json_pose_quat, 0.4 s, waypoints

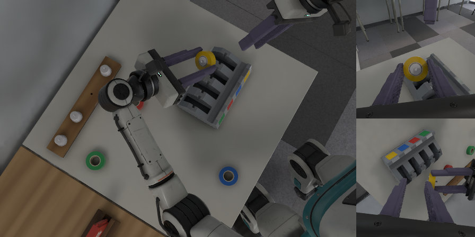R 492 -31 176, 15 53 -84, 22 81 55, 38. L 538 72 119, -8 -88 -47, -99 4 10, 48. Base. Camera 335 297 971, 14 -10 -98, -60 -80 -1
{"right": {"position": [0.492, -0.031, 0.176], "rotation": [0.040, 0.125, 0.950, 0.284], "gripper": 0.038}, "left": {"position": [0.538, 0.072, 0.119], "rotation": [0.398, 0.614, -0.600, 0.323], "gripper": 0.048}, "base": [0.000, 0.000, 0.000]}

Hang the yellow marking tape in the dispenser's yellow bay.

{"right": {"position": [0.494, -0.027, 0.176], "rotation": [0.040, 0.133, 0.945, 0.295]}, "left": {"position": [0.505, 0.015, 0.129], "rotation": [0.460, 0.495, -0.650, 0.348], "gripper": 0.038}}
